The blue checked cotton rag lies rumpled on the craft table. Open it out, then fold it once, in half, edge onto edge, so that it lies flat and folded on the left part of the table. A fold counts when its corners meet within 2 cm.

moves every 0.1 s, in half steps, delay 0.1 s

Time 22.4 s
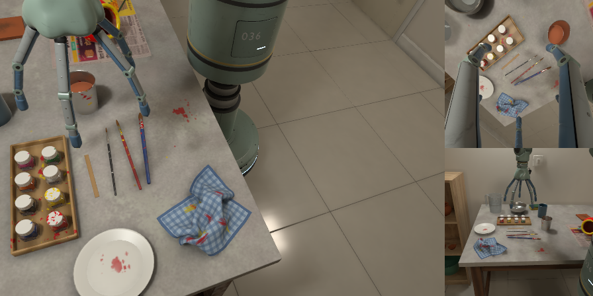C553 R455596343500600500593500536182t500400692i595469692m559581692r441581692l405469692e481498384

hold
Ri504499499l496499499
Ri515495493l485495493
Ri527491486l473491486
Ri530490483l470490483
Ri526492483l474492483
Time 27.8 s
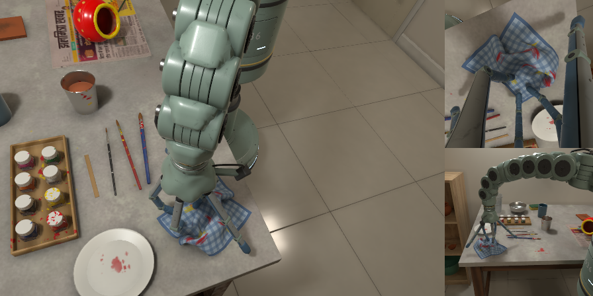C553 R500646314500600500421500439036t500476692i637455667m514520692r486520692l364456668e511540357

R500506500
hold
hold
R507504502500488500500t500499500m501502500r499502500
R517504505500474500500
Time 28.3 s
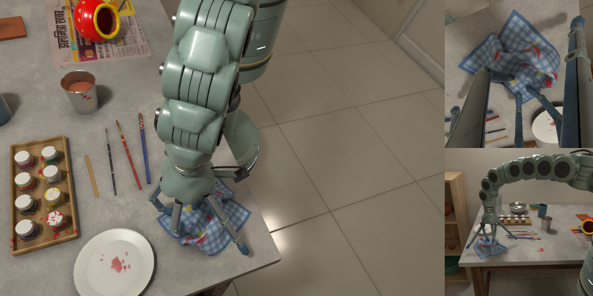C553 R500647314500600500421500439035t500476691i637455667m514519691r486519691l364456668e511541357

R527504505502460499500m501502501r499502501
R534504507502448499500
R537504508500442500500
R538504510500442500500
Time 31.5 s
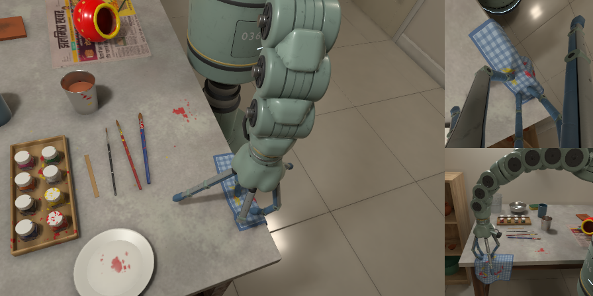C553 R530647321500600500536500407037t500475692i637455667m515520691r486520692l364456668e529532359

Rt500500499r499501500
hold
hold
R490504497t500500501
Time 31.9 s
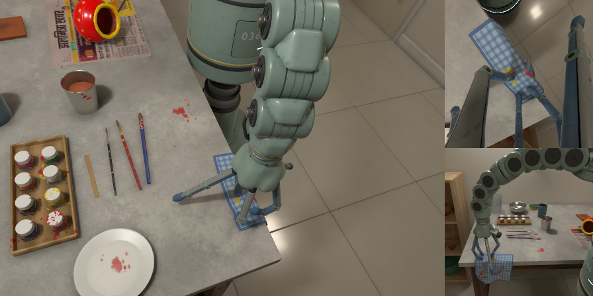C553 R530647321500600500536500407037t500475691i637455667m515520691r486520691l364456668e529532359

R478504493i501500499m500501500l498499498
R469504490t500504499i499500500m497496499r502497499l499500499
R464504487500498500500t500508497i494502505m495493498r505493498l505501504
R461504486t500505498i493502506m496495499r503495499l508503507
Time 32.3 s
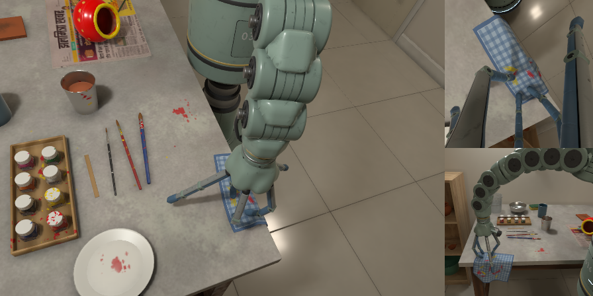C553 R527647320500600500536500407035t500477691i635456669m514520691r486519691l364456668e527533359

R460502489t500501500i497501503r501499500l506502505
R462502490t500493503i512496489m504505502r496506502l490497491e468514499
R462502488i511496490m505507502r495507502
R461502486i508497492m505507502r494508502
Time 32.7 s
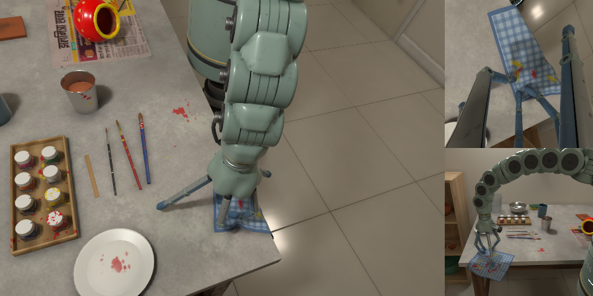C553 R519647317500600500537500407025t500481690i629458674m511515690r489515690l373459676e520536358

R462504488500498500500t500495501i503499497r496506502l495498495
R460504489r496505502l495498495
R461504486t500495501m501502501
R463504486m501501501
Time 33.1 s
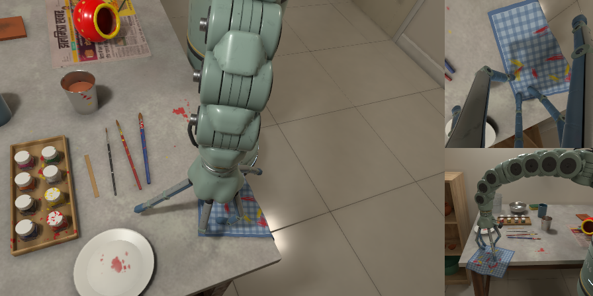C553 R511647314501600500537500407038t500476691i638455665m516522691r486520691l365456669e514539357

R462504488m500500501
R462504488
R462504488
R466504489501498502500m499499500
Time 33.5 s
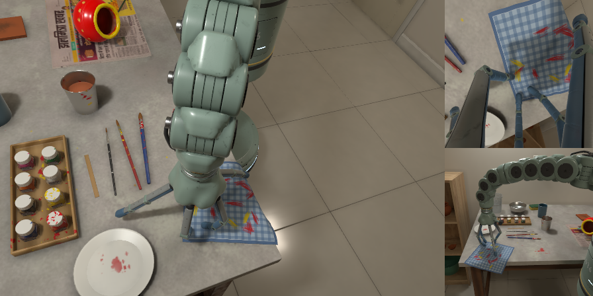C553 R503647312501600500538500407040t500474692i638455665m516522692r485521691l363456667e509543357

R474506492m499499500
R485506495t500500501r499501501
Rt500501500
Rm500499500
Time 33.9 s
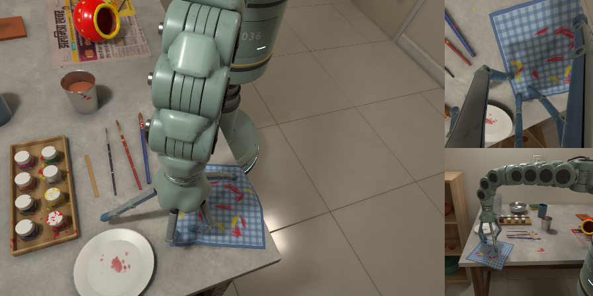C553 R497647309500600500538500408040t500474692i638455665m515520692r485521692l363456667e505547356

R501506502500500500500r499501501
hold
hold
Rr500501501
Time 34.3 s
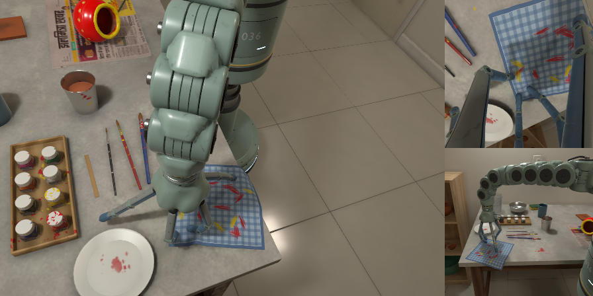C553 R497647309500600500538500408038t500475692i638455665m515520692r485521692l363456667e505547356

Rt500501500
hold
R503504501t500497500m501502500r498502500
R503494501t500490500m505507500r494508500
R505480502500502500500t500485500m508511500r492511500
R518466509500508500500t500490500m506508500
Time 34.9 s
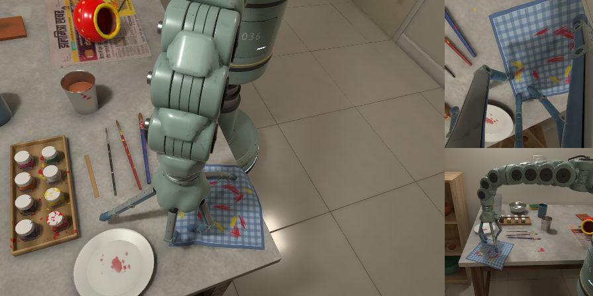C553 R497647310500600500538500408040t500474691i638455665m515521692r484522692l363456667e505546356

R535462521500518500500t500498500m502503500r499502500
R553474536502528499500
R564486543502534499500t500502500r502498500
R567496546502534499500
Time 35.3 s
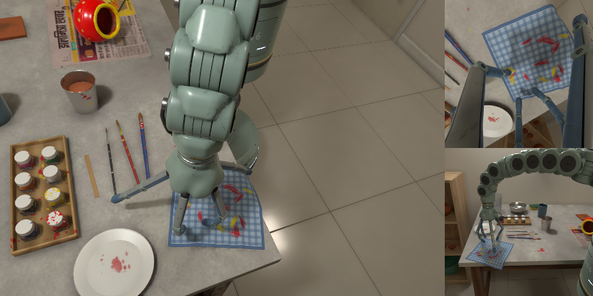C553 R504640314500600499526499404062t500463692i638455665m522530692r478531692l363456667e510533359

R562500544502532499500
R542510530504522499500
R519518512504510499500
R505512502
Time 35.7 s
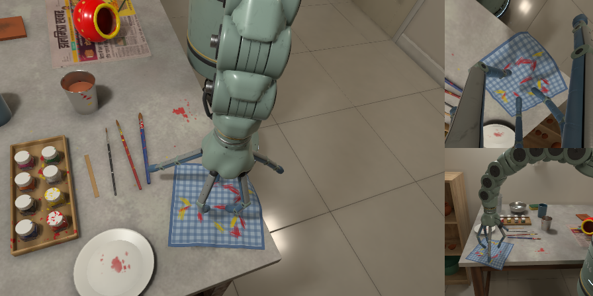C553 R516640323500600499505499400060t500464692i638455665m521530692r479530692l363456667e520526361

R503504501500500500500
R502500499
R499500498
hold
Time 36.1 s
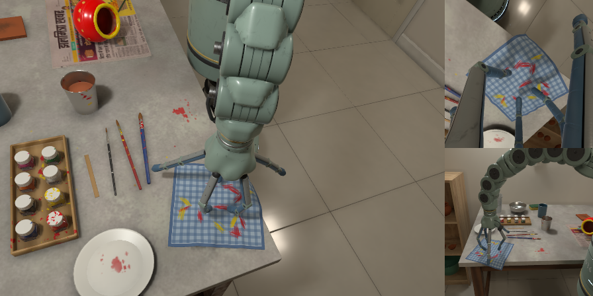C553 R517642323500600500503500400060t500464692i638455665m521530692r479530692l363456667e520527361

hold
R500510500
R500520500
R500526500
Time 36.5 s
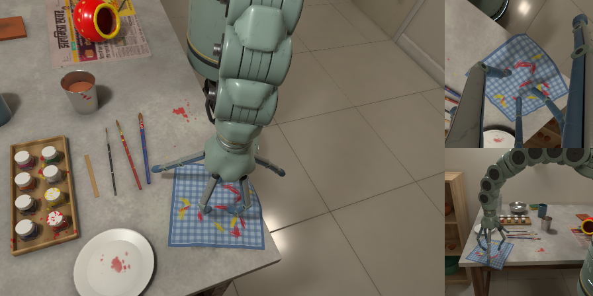C553 R517643323500600500503500400060t500464692i638455665m521530692r479530692l363456667e520528361

R501524502
R501516502
hold
hold
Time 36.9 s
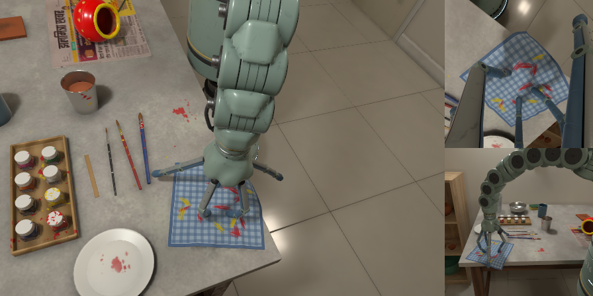C553 R517647323500600500503500400060t500464692i638455665m521529691r479529692l363456667e520531360

R493502505500488500500
R486502509500476500500
R477502512502466499500
R475502513503460501500
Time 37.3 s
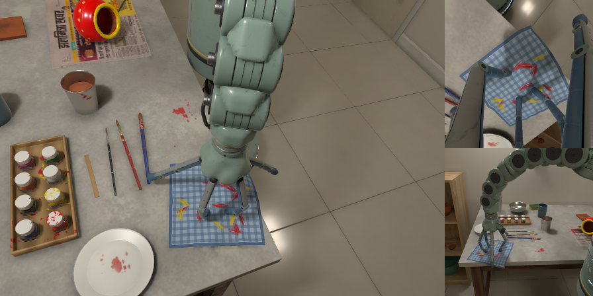C553 R516647324500600499512499401060t500464691i638455665m521529692r479529692l363456667e519531361

R476502511501462502500
R482502510500470500500
R489504506502482499500
R494502502
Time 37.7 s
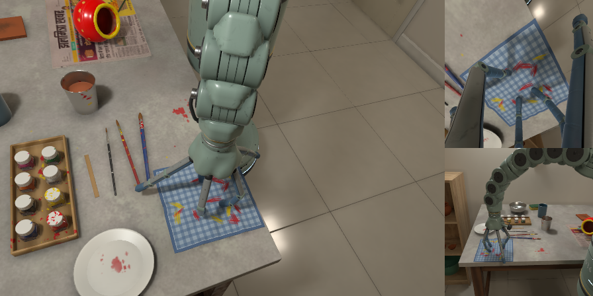C553 R511647326500600499537499407060t500464692i638455665m521530692r479529692l363456667e516530362

hold
hold
R500490500
R500476500
R500466500
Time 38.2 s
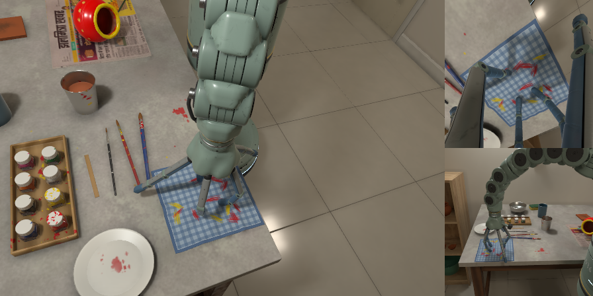C553 R510646326500600500540500408060t500464692i638455665m521529692r479529692l363456667e515529362

R500466500
R500480500500500500500
R500494500
hold
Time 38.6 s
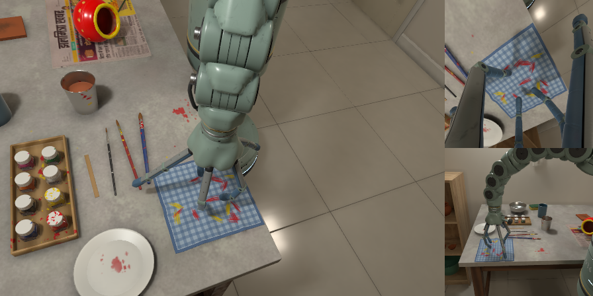C553 R510640326500600500540500408060t500464692i638455665m521529692r479529692l363456667e515524363

hold
R508494497t500503500m498497500r502497500l498500498
R518488491t500509500m495493500r505493500
R541490479500502500500t500512500m493490500r507490500
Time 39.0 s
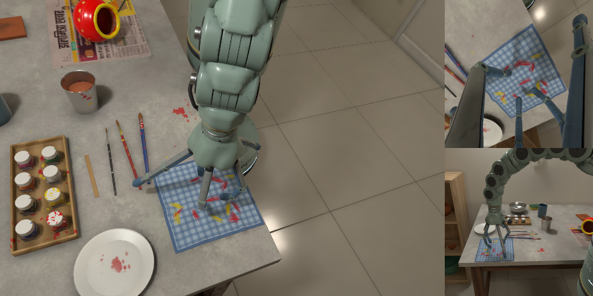C553 R511640326500600500540500408060t500464692i638455665m521529692r479529692l363456667e516524363

R563494467t500504499m498497499r502497499l497499497
R578498457t500517494i495502505m491487495r510487495l500500499
R581500459500502500500t500503500i500500501m498497500r502497500l497499497
R576504458t500510498i498501502m494492498r506492498l498499498
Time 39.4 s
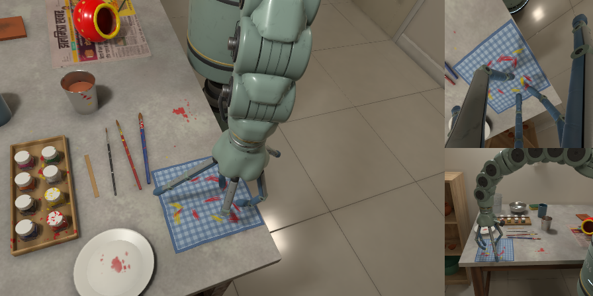C553 R523638320500600501539501408035t500477690i637455666m514520690r486519690l366456670e524526360

R565512468499502498500t500494503i502499498m502503502r498503502l493498494
R541518479497502499500i502499498
R518522491
R504516499t500499501i503499497m501501501l497499497
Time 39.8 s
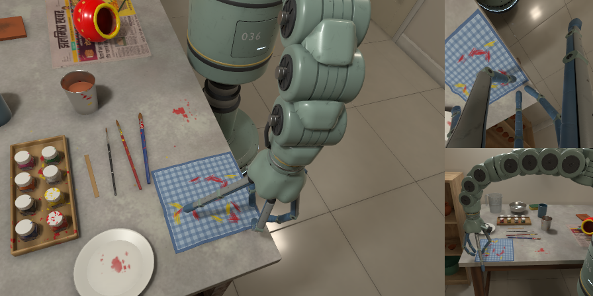C553 R536640313500600501538501407029t500479691i636456668m512517690r488516691l364456668e533534357

hold
R500500500
hold
R500502500
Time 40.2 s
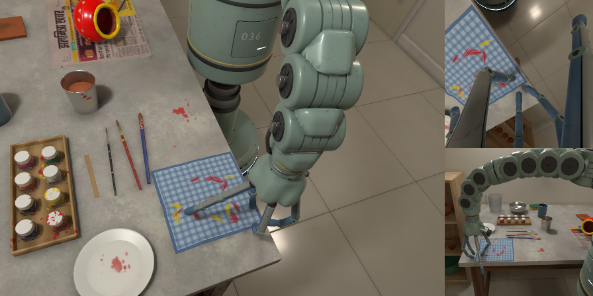C553 R537642312500600500537500407031t500478692i638455665m513518691r487517691l363456667e533535356

R498510501
R498518501
R499524498
R499524498
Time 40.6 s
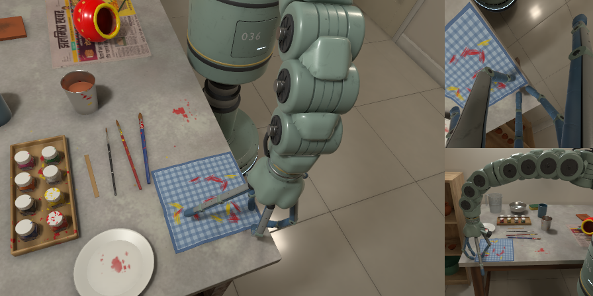C553 R537644313500600500538500407031t500478692i639455665m513518691r487517691l363456667e533537356

R500516500
hold
hold
Rt500502500m498498500r501499500
Rt500505500m497496500r502497500
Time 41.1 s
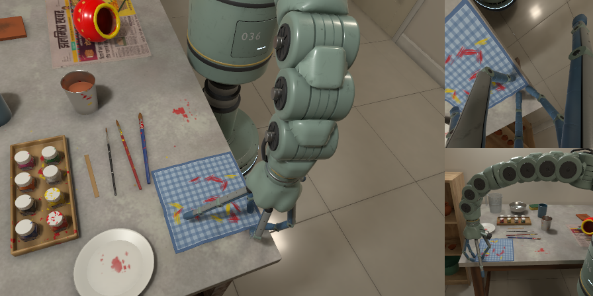C553 R537647312500600500537500407031t500479691i639455665m513518691r487517691l363456667e533540356

hold
Rt500504500m497496500r502497500
Rt500504500m497496500r502497500
Rt500504500m497496500r502497500
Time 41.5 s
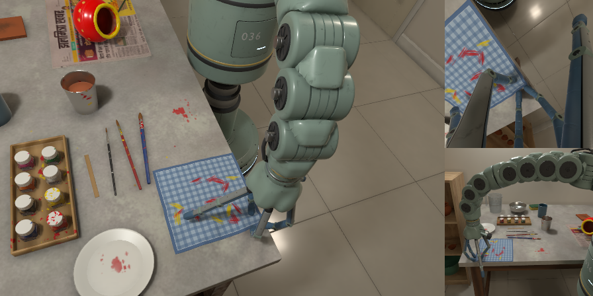C553 R537647312500600500538500407022t500484691i639455665m510514691r489515691l363456667e533540356

Rt500504500m497496500r502497500
Rt500504500m497496500r502497500
Rt500504500m497496500r502497500
Rt500504500m497496500r502497500
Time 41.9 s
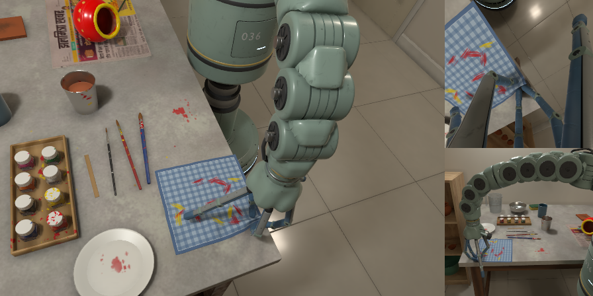C553 R537647312500600500538500407013t500489691i639455665m507510691r492511691l363456667e533540356

Rt500504500m497496500r502497500
Rt500504500m497496500r502497500
Rt500504500m497495499r503496500
Rt500505500m496495499
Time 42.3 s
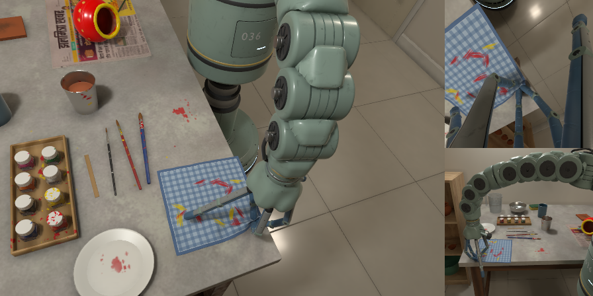C553 R537647312500600500538500407004t500494692i639455665m505507692r494508691l363456667e533539356

Rt500506500m496494499r503496500
Rt500501499r504495499
Rm498497498r504494499
Rr505493499
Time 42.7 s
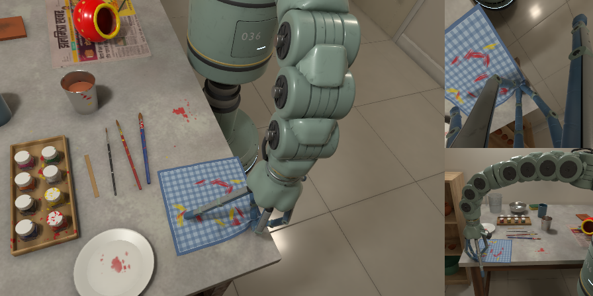C553 R537647312500600500538500407002t500493693i639455665m504506693r496506693l363456667e533539356

hold
Rt500505498m497496498r503495498l499500498
Rt500514494i495501504m492489495r507490494l502500501
Rt500521490i491503508m488483491r512484490l505502505
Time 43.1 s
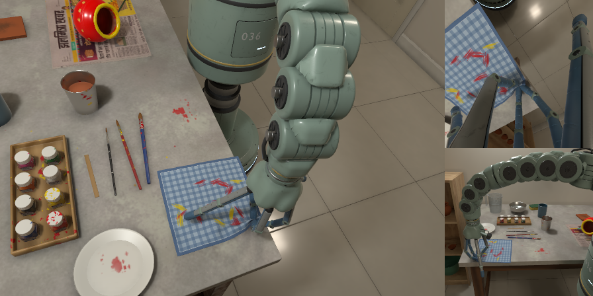C553 R537647312500600500538500407002t500492692i639455665m505507692r497505693l364456668e533539356

Rt500523488i491503508m487482490r513482489l506502505
Ri491503507l507502505
Ri491503507l508502506
Ri491503507l509503506
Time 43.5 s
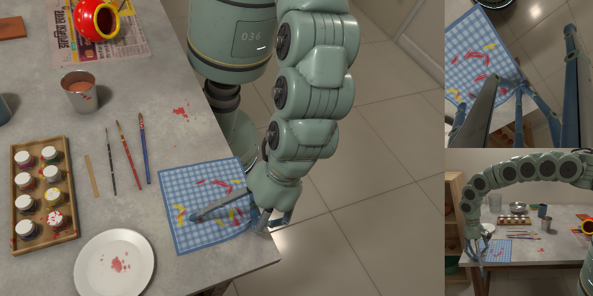C553 R537647312500600500538500407000t500494692i626459676m504506692r497505692l375460677e533539356

Ri490503506l509503506
Ri490503506
Ri493502504l506502504
Ri491503505l505502503
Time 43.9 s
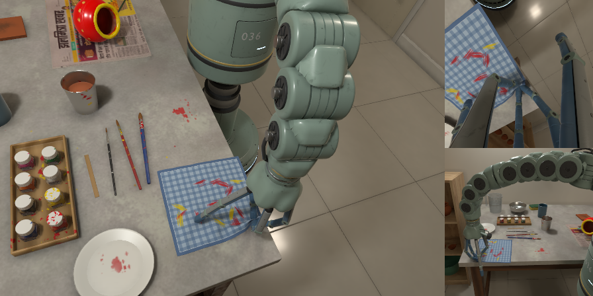C553 R537647312500600500538500407000t500494692i614463684m504506692r497505692l385463684e533539356

hold
hold
Ri496501502l502501500
hold
Ri497501501l503501501
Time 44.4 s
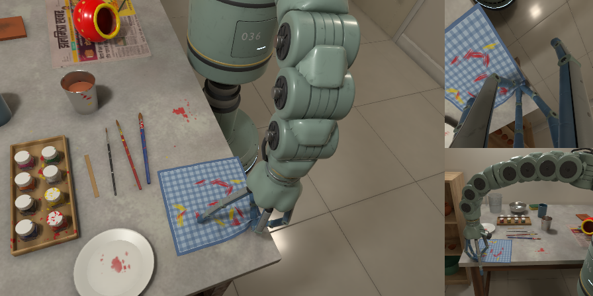C553 R537647312500600500538500407000t500494692i606466688m504506692r497505692l390464687e533539356

Rl506502503
hold
hold
hold
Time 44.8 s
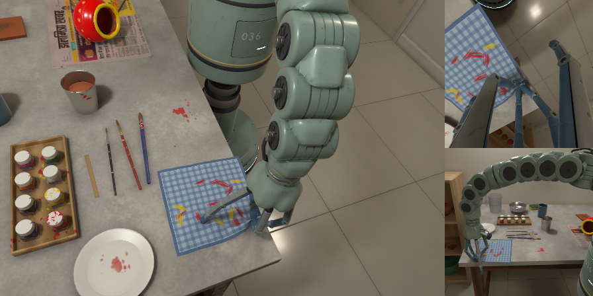C553 R537647312500600500538500407000t500494692i603467689m504506692r497505692l397467689e533539356

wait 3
R498492507
R496478512
R493460515
R491448518
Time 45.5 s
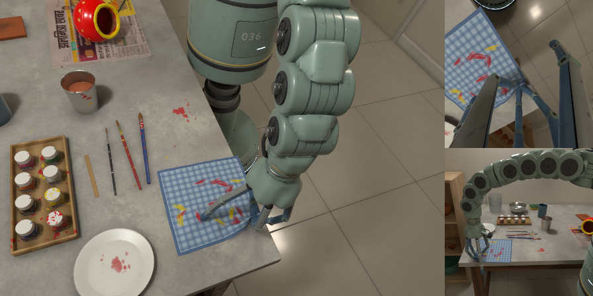C553 R537646313500600500538500407000t500494692i603467689m504506692r497505692l397467689e533536357

R489448529
R487452536
R483460542
R481466543
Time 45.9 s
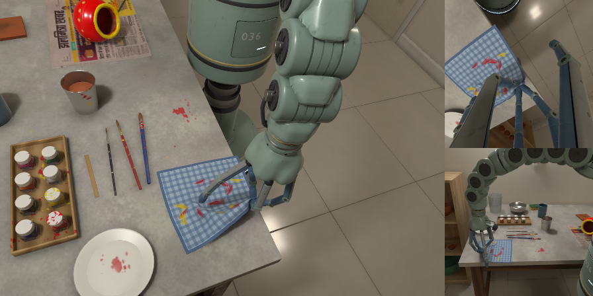C553 R535636318500600499537499407000t500494692i603467689m504506692r497505692l397467689e532523361

R482476551
R481482554
R481496554
R479510554
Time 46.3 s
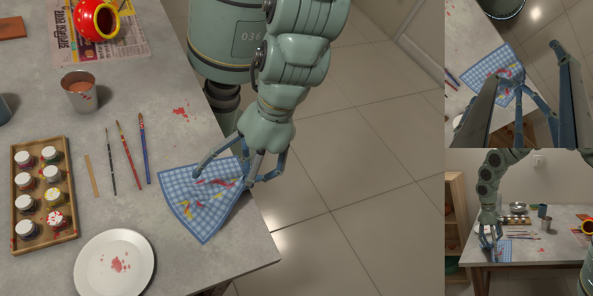C553 R530629330500600499538499407000t500494692i603467689m504506692r497505692l397467689e531513368

R481526549
R483532542
R486530533
R491524522
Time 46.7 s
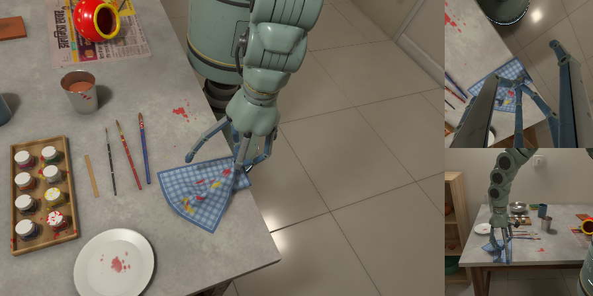C553 R526634341501600499537499407000t500494692i603467689m504506692r497505692l397467689e528512371

R495514510
hold
R499500503
hold
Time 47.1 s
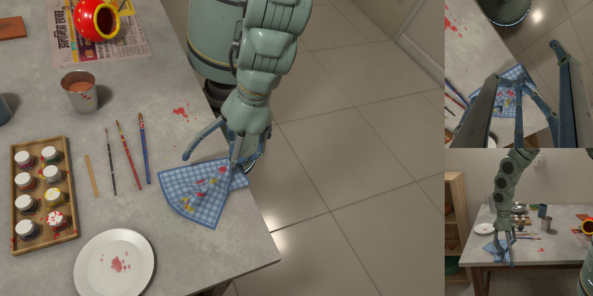C553 R525637344500600500538500407000t500494692i603467689m504506692r497505692l397467689e527513372

hold
hold
R503510508500502500500
R505520515
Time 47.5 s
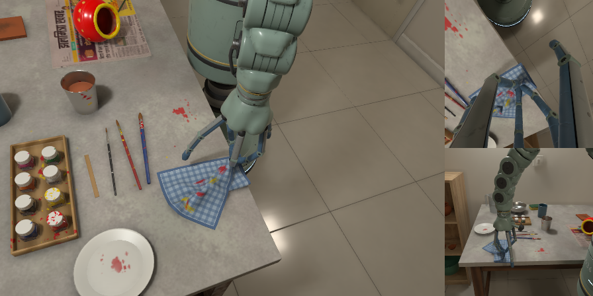C553 R525637344500600500537500407000t500494692i603467689m504506692r497505692l397467689e527513372

R507528519500504500500
R507530514500504500500
R506528511500504500500
R503522509
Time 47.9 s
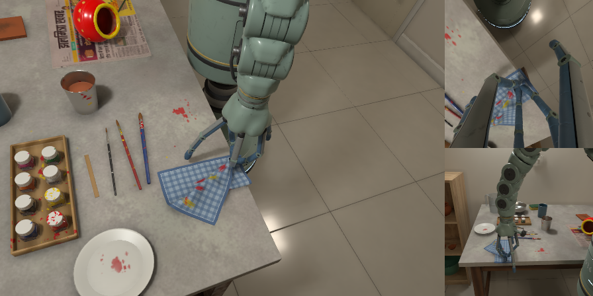C553 R526643348500600500535500406000t500494692i603467689m504506692r497505692l397467689e528517371

R503514508
hold
hold
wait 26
R502496493
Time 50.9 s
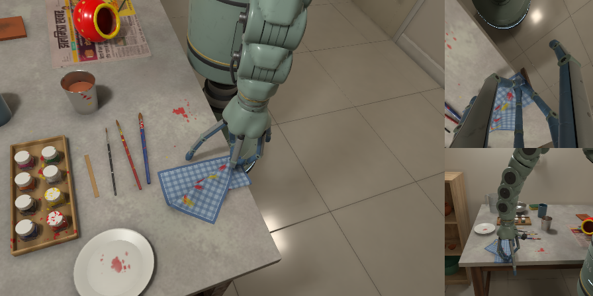C553 R527645349500600500534500406000t500494692i603467689m504506692r497505692l397467689e529519371

R505492485
R507498483
R507504483
hold
